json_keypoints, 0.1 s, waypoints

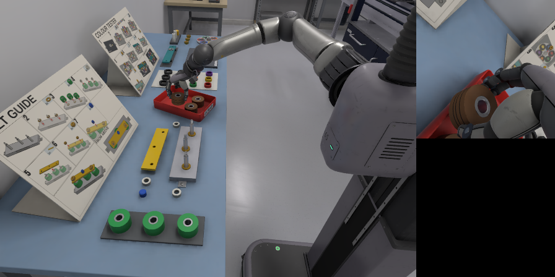R 547 -380 884, 0 0 -100, 96 -27 -1, 44, tips 13 10 105, 20 67 105, 5 67 105, -9 36 47. Base. Camera 374 466 1396, 5 -77 -64, -100 -9 3
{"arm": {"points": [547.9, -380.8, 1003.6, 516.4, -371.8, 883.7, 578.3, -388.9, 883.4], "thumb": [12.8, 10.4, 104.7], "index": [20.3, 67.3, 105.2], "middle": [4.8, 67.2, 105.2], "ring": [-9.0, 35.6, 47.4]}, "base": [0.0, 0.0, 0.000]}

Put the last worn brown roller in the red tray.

{"arm": {"points": [563.3, -442.2, 967.6, 539.1, -434.6, 847.7, 587.0, -450.5, 847.6], "thumb": [13.8, 32.2, 100.6], "index": [18.9, 56.2, 103.6], "middle": [4.8, 56.3, 102.4], "ring": [-9.0, 35.7, 47.4]}, "base": [0.2, 0.1, 0.001]}
